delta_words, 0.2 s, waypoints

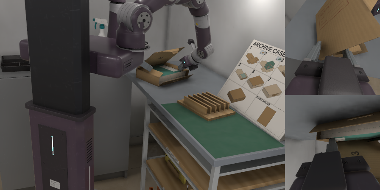R 228 492 1610, -37 61 70, -85 8 -52, 0. L 43 475 1570, 71 57 42, 44 11 -89, 73. Base. Camera 552, 2 38 93, 100 -5 0

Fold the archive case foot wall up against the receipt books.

R right 1 down 2 tipaway 0 open 1 L left 11 down 6 near 11 tipaway 4 cw 7 tipleft 3 close 1 B500500500
